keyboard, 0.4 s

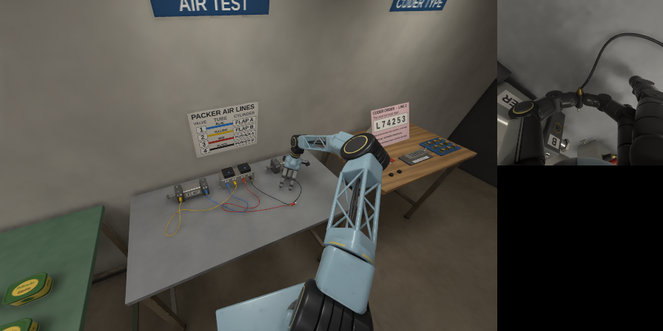R 259 882 912, -12 99 0, -27 -4 -96, 6, tips 0 -16 158, 30 95 176, 0 13 160, -30 95 176. Base. Camera 916, 0 65 76, 100 0 0

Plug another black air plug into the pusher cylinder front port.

> a8 r7 s1 k1 e15 x6
